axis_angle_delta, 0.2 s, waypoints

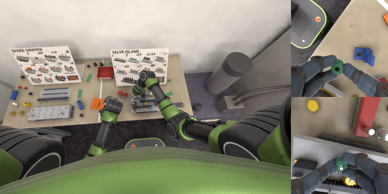R 462 5 84, -8 -7 -99, 35 -94 4, 5, tips 0 -12 145, 12 11 146, -12 10 146. L 370 182 129, 0 0 -100, 84 54 0, 5, tips 0 12 144, 12 -12 146, -12 -10 146. Base. Head -4 67. Camera 91 -3 965, 39 -3 -92, -7 -100 0

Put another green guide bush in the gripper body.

right position: 0.1 0.1 -0.5; rotation: -0.51 0.86 -0.01 0.1; gripper: 0.0; thumb: 0.0 0.3 -0.1; index: 0.0 -0.3 -0.1; middle: 0.0 -0.2 -0.1
left position: 0.0 0.0 0.0; gripper: 0.0; thumb: 0.0 -1.1 -0.5; index: 0.0 1.0 -0.4; middle: 0.0 0.8 -0.3
base: 0.0 0.0 0.0
